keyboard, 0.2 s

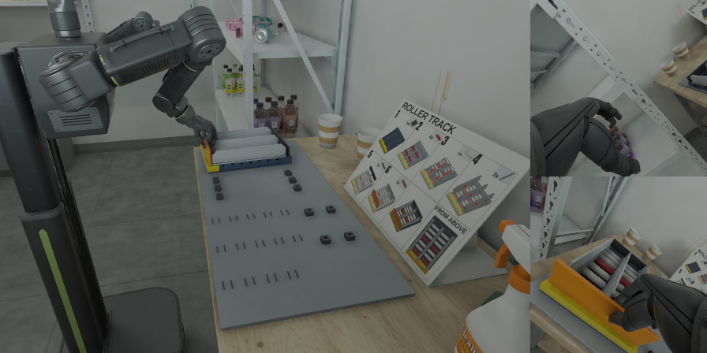R -193 465 1119, 3 100 6, 97 -4 23, 1, tips 12 33 105, 18 46 106, 5 46 105, -9 36 46, -19 36 42. L -311 262 1510, 29 95 8, -92 31 -26, 63, tips 12 -1 104, 20 -77 105, 5 -77 106, -8 -34 56, -18 -33 50. Base. Camera 541, 0 46 89, 100 0 0

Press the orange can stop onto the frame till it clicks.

R> r2 x1 thumb 0 -6 3 index 1 2 1 middle 1 3 1
